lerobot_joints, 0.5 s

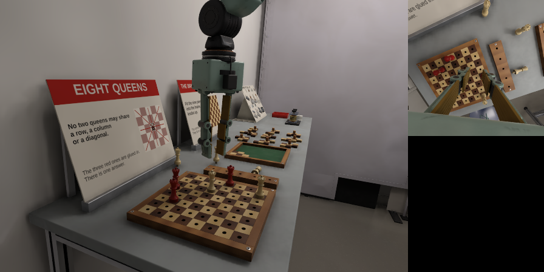R joints 14 59 72 0 49 15, 962 -239 981, 0 0 -100, -50 -87 0, 40. Torso joints 266. Camera 715 395 1181, 39 -89 -24, -91 -41 4
{"j1.pos": 14.4, "j2.pos": 58.7, "j3.pos": 72.3, "j4.pos": 0.1, "j5.pos": 49.1, "j6.pos": 15.3, "grip.pos": 23, "t1.pos": 266.1}

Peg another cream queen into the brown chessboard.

{"j1.pos": 20.1, "j2.pos": 64.9, "j3.pos": 55.5, "j4.pos": 0.1, "j5.pos": 59.9, "j6.pos": 9.7, "grip.pos": 23, "t1.pos": 265.9}
